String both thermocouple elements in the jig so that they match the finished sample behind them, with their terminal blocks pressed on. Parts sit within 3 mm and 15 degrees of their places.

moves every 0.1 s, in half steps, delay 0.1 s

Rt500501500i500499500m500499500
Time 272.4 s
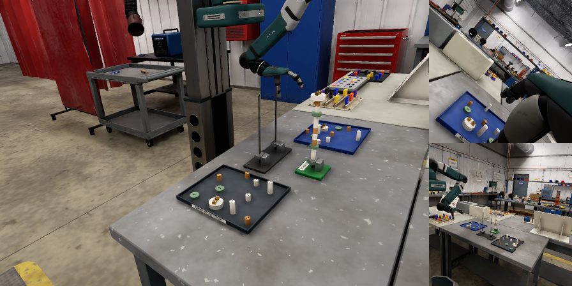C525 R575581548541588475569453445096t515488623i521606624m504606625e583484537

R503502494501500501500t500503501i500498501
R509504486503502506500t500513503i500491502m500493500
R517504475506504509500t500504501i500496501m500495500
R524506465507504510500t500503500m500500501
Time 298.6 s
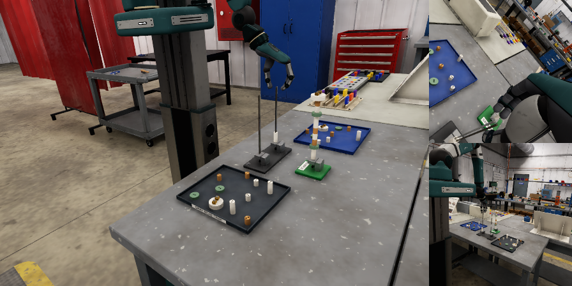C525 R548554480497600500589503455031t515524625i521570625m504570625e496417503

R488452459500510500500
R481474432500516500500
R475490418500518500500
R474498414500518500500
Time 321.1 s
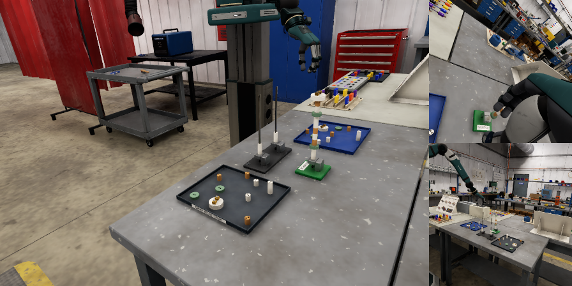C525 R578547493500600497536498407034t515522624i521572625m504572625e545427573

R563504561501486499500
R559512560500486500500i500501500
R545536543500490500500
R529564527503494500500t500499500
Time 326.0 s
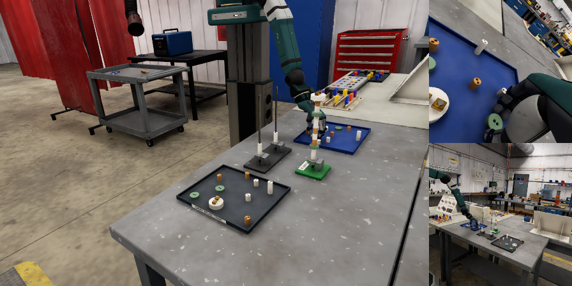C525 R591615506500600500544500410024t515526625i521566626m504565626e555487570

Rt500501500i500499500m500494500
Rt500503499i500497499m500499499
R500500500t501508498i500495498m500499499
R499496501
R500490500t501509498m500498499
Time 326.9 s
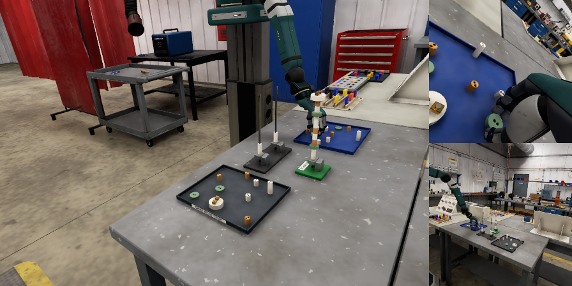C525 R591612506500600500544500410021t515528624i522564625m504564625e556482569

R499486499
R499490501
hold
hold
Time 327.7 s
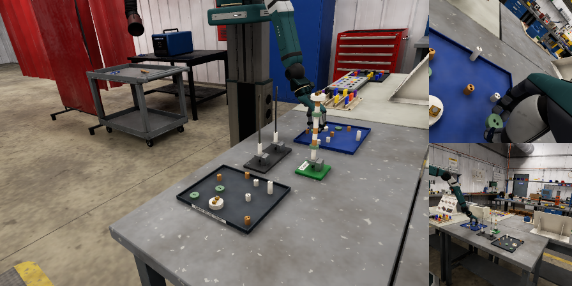C525 R591609506500600499544500410021t515528624i521565626m504564625e556480569

R501468501
R501452501t500507499
R499440501
R499428501
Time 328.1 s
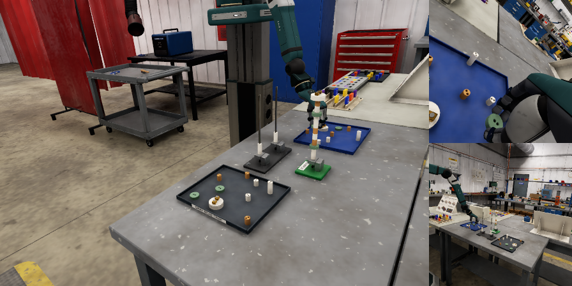C525 R591602506500600499544499410022t515528624i521564625m504564625e556469568

R500422500
R500420500
R500422500
R500422500
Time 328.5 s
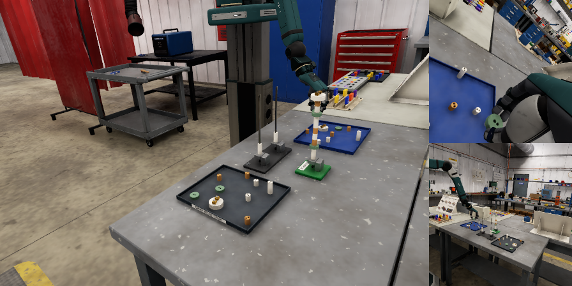C525 R591585506500600499544499410022t515528625i521564625m504564625e556453568

R500422500
R500422500
R500420500
R499420499
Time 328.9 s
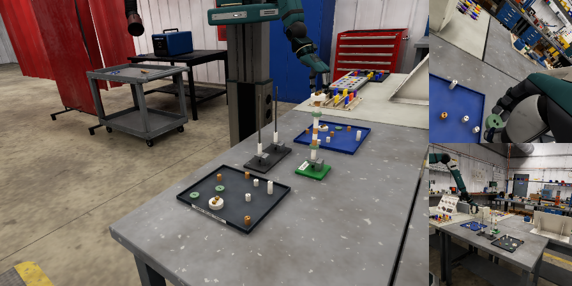C525 R591568506500600499544499410021t515528625i521564625m504564625e554438572

R499422499
R500430500
R500442500
R500458500
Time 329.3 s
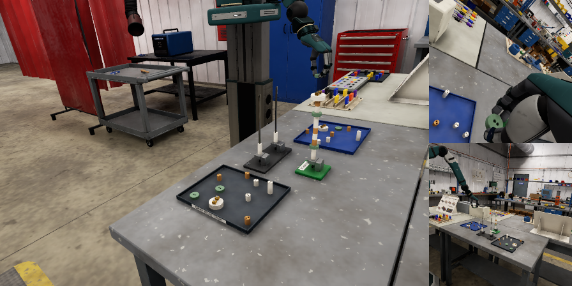C525 R591552506500600499544499410021t515528625i521564625m504564625e552426576

R500472500
R500486500
hold
hold
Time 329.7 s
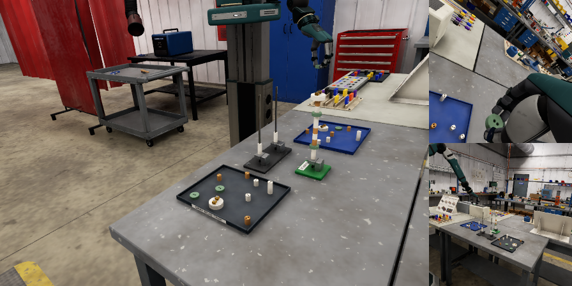C525 R591547506500600499544500410021t515528625i521564625m504564625e552423578

hold
hold
B502500500
B508500500
B516500500
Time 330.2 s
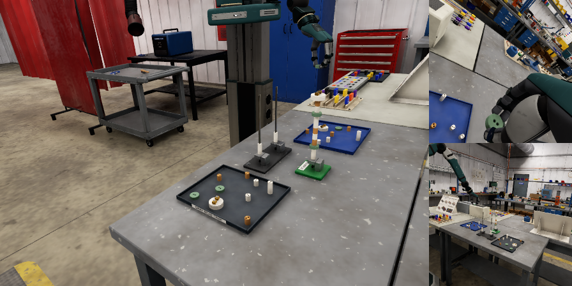C525 R590547505500600499544500410021t515528625i521564625m504564625e551423576

B525500500
B533500500
B541500501
B548500501
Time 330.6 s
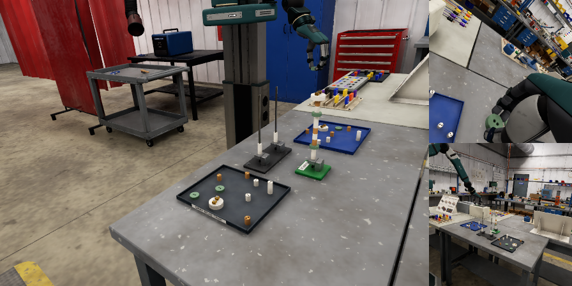C525 R582547494500600499544500410021t515528625i521564625m504564625e542423566

B554500500
B559500500
B563500500
B567500500
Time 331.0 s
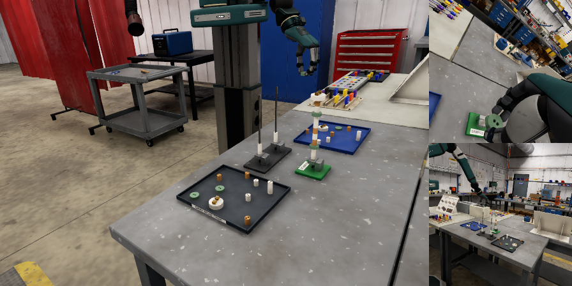C525 R566547474500600499545500410021t515528625i521564625m504564625e527423546

B570500500
B571500501
B570500501
B569500501
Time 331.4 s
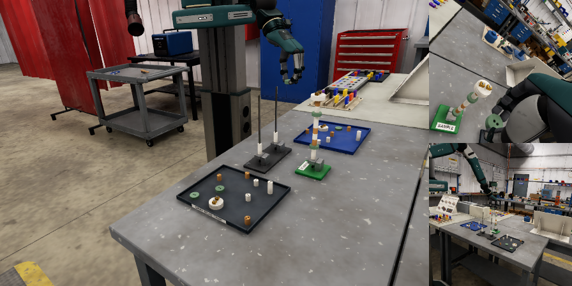C525 R548547450500600500545500411021t515528625i521564625m504564625e509423522

B568500500
B565500500
B560500500
B555500500
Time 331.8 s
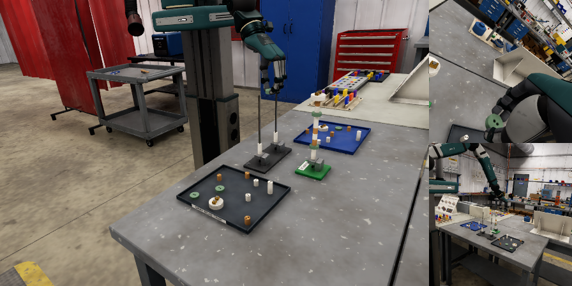C525 R531547427500600500545500411021t515528625i521564625m504564625e492423499

B549500500
B542500501
B535500501
B527500500
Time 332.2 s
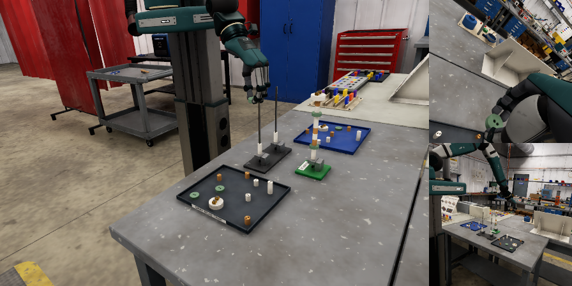C525 R520547413500600500545500411021t515528625i521564625m504564625e480423484

B518500500
B510500500
hold
hold
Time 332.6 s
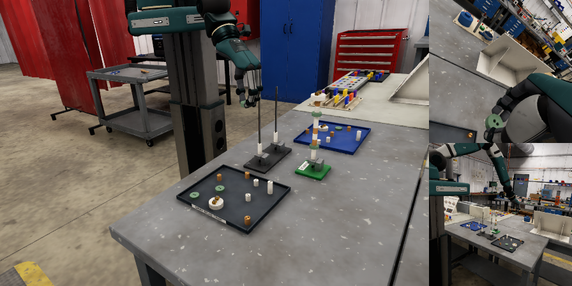C525 R516547409500600500545500411021t515528625i521564625m504564625e477423480

hold
hold
hold
R507500513500498500500
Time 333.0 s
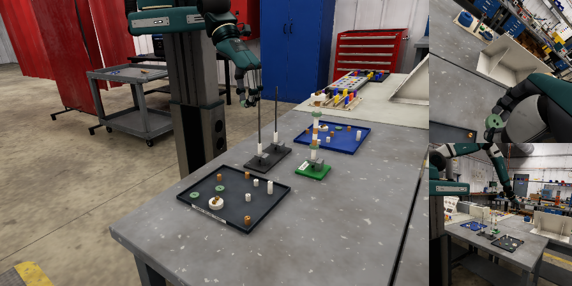C525 R516547409500600500545500411021t515528625i521564625m504564625e477423480

R518500530500494500500
R528500545500492500500
R535500555500490500500
R539500563500488500500
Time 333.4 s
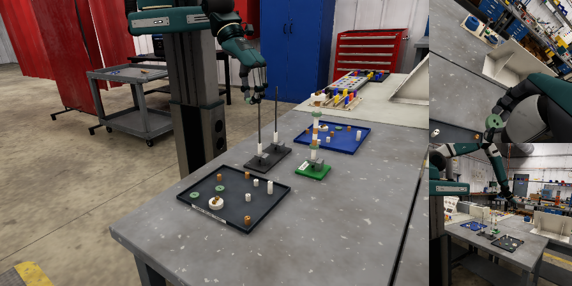C525 R522547417500600499550499413021t515528625i521564625m504564625e480421483

R542500568500486500500
R543500570500486500500
R545502571500486500500
R545502571501486501500
